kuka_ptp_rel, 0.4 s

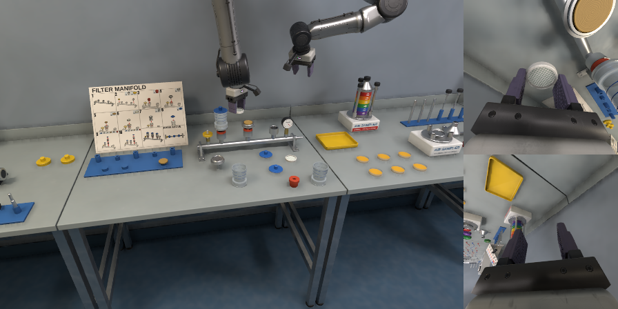R joints -57 23 -38 135 -42 -92 123, -10 -209 344, 9 -41 -91, 98 21 0, 53. L joints -12 0 -45 87 -9 -79 51, 199 -20 171, 0 0 -100, -10 100 0, 49. Torso joints 749. Base. Camera -734 921 732, 61 -59 -52, -70 -71 -1

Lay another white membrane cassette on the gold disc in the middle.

L: PTP_REL {A1 -6.79, A2 4.13, A3 -2.60, A4 6.79, A5 -2.68, A6 0.36, A7 2.93}
L: GRIP(44.1)
